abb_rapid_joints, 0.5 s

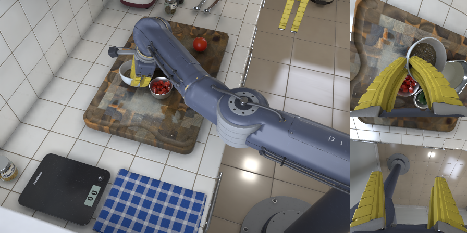R joints 106 50 -69 130 -111 137 -139, 381 -234 352, 0 0 -100, -9 -100 0, 110. L joints 85 -11 -89 35 -130 86 -136, 795 -126 91, 30 -7 -95, 32 -93 17, 3. Camera 516 507 869, 13 -55 -82, -97 -24 1
T_ROB_R: MoveAbsJ [106.1,49.6,-69.2,129.9,-111.2,136.7,-139.3], vmax, fine, tool0;
T_ROB_R: g_MoveTo 110.1;
T_ROB_L: MoveAbsJ [85.0,-11.4,-89.1,35.4,-129.6,85.9,-135.8], vmax, fine, tool0;
T_ROB_L: g_MoveTo 2.8;

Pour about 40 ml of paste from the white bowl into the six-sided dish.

T_ROB_R: MoveAbsJ [106.1,49.5,-69.2,129.9,-111.2,136.7,-139.2], vmax, fine, tool0;
T_ROB_R: g_MoveTo 110.2;
T_ROB_L: MoveAbsJ [85.0,-10.2,-88.6,37.6,-129.4,85.4,-135.1], vmax, fine, tool0;
T_ROB_L: g_MoveTo 0.4;
